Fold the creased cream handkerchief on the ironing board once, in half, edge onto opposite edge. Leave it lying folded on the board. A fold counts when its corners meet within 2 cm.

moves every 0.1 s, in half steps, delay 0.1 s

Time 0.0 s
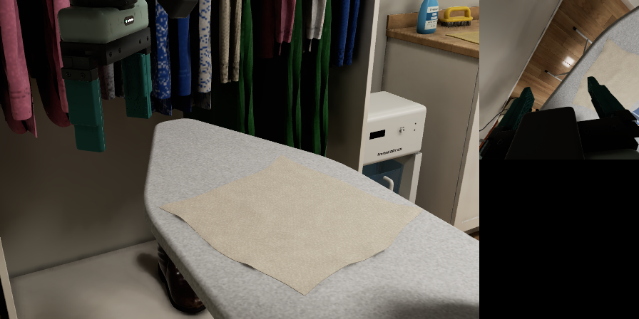C524 R465549390501600500529500596094e525436380

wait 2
R502500513500514500500
R504502525500530500500
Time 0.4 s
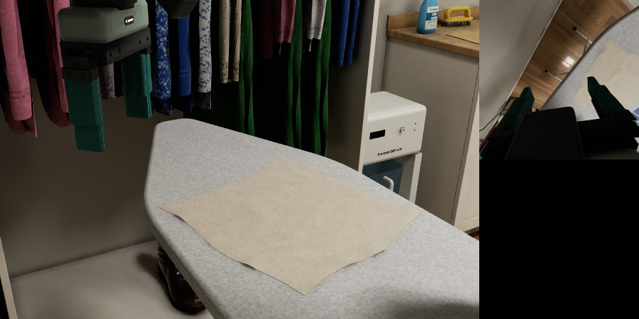C524 R465549390501600500530500595094e525436380

R508506536500544500500
R509510543500554500500
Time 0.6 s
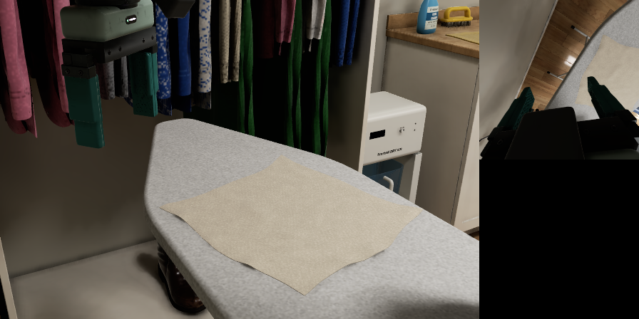C524 R465549393501600500543500590094e525436380

R511514548500562500500
R511520550500568500500
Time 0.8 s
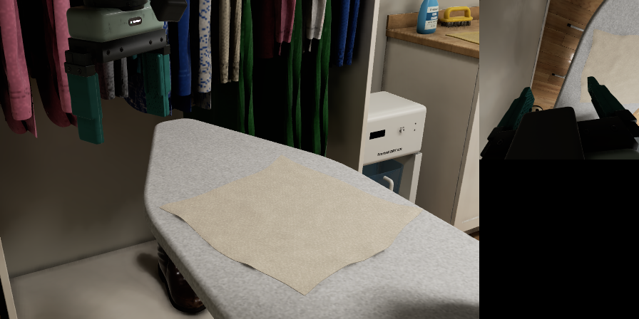C524 R466550398501600500561500580094e524436381

R510524549500568500500
R510528549500568500500
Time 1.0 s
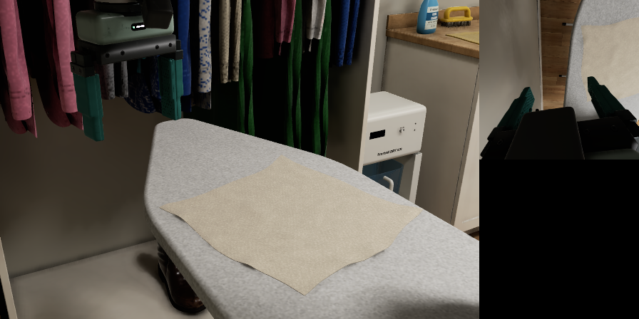C524 R468552403501600500579500562094e523438381

R510534546500568500500
R508536545501568501500
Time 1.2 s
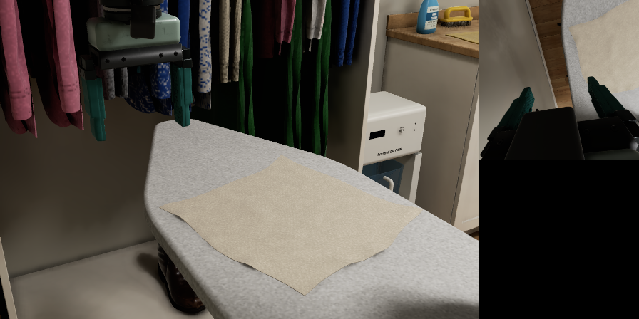C524 R469555408501600500591500540094e522440382

R509538543501568501500
R509538541500568500500
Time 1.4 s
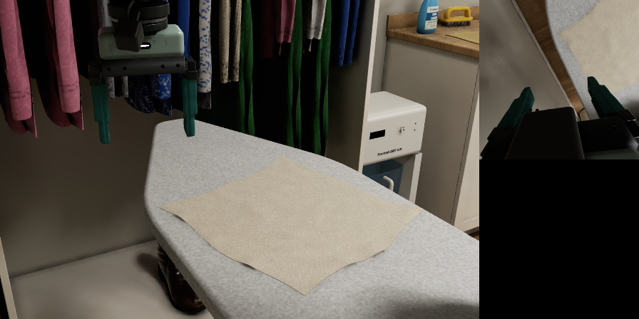C524 R469559413500600500599500517094e520443383

R509540541500570500500
R508542536500566500500
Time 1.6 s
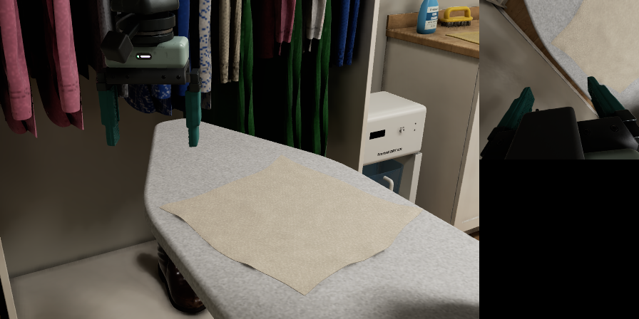C524 R470564417500600500600500491094e518446385

R508544536500568500500
R508544536500568500500
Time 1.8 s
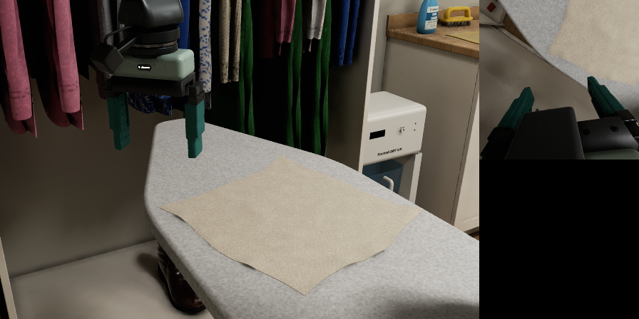C524 R471568421500600500594500467094e515449386

R506538532501562501500
R507536528500552500500
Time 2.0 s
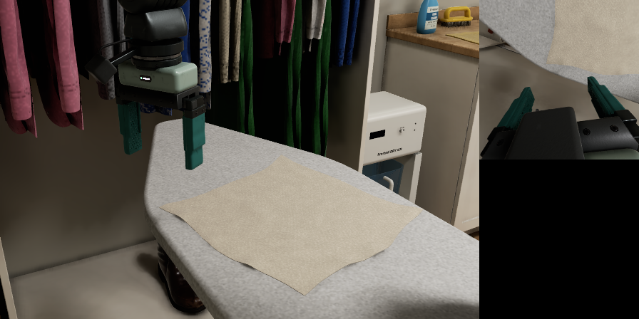C524 R472572425500600500584500445094e513454387

R506538527500536500500
R506536527500518500500
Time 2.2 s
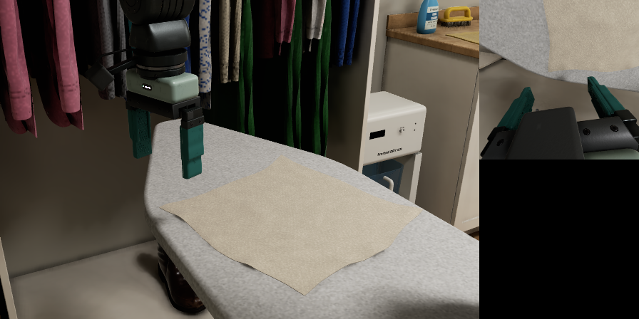C524 R473576428500600500572499431094e511457388

R504522517e501518520
R502508507
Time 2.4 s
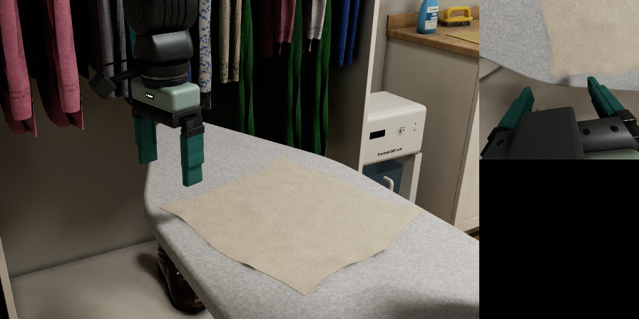C524 R473580430500600500569499428094e510461389

hold
hold
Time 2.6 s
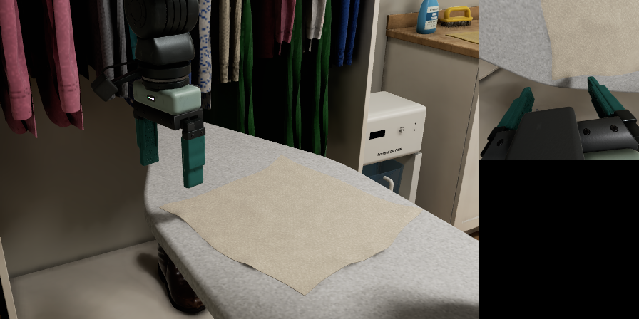C524 R473580431500600500569500428094e511461391

hold
R500518500500500500460
R501538499500500500460
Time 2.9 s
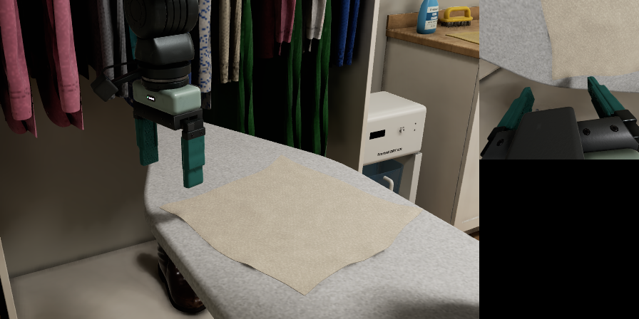C524 R473580431500600500569500428094e511461391

R501554499500500500460
R500556500501498501464
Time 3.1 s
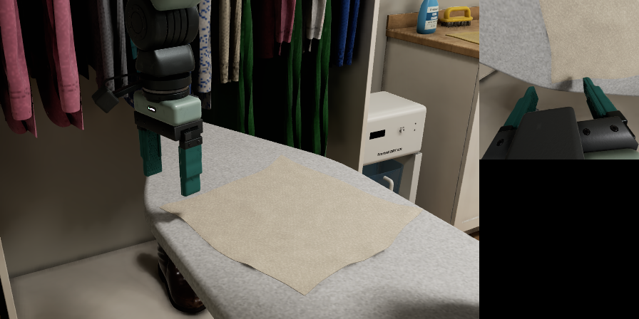C524 R473585431500600500569500428073e510464392

R500546500
R500530500500500500500
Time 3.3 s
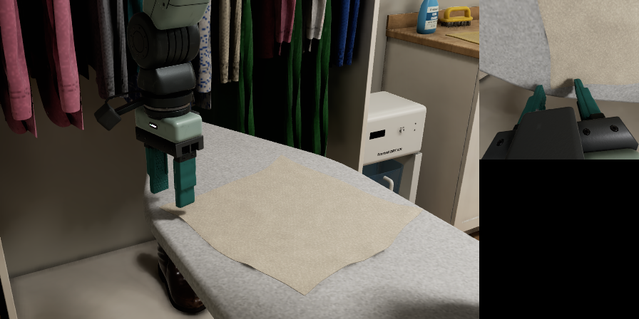C524 R473591431500600500570500428045e509468393

R500518500
R501514499
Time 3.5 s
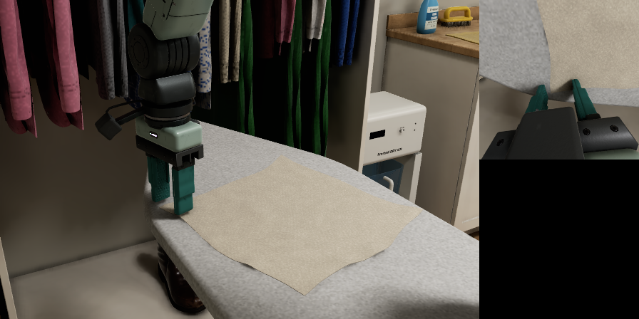C524 R473594431500600500570500428044e508471393

R500508500
hold
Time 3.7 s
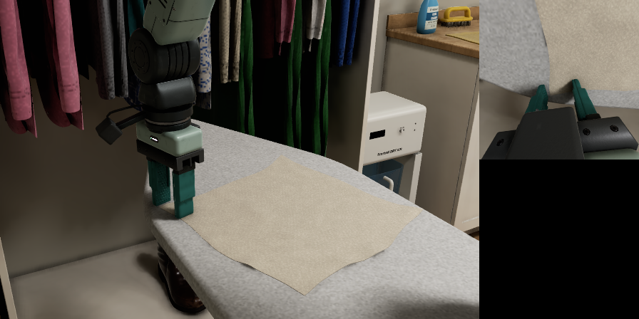C524 R473595431500600500570500428044e508472394

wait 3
R505504494500500500460
R511504488500500500460
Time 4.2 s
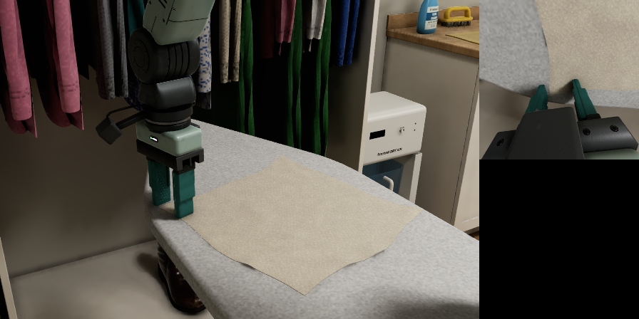C524 R473595431500600500570500428044e508472394

R515504484501500501460
R515502486501500501500
